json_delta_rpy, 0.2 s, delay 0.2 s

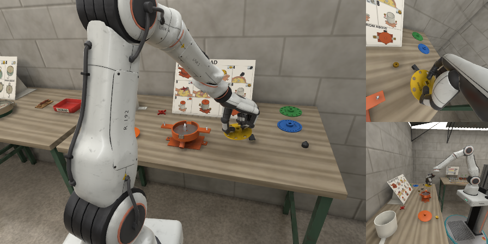R 583 -281 106, 0 -1 -100, 45 -90 1, 13, tips 24 43 154, 25 88 156, 9 64 89, -14 61 80, -31 59 72. Base. Camera -199 -204 627, 84 15 -52, 13 -99 -7

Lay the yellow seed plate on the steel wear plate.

{"arm": {"position": {"x": 6.3, "y": 19.1, "z": 6.0}, "rotation": {"roll": -0.3, "pitch": -0.2, "yaw": 8.4}, "grip": 0.00}}
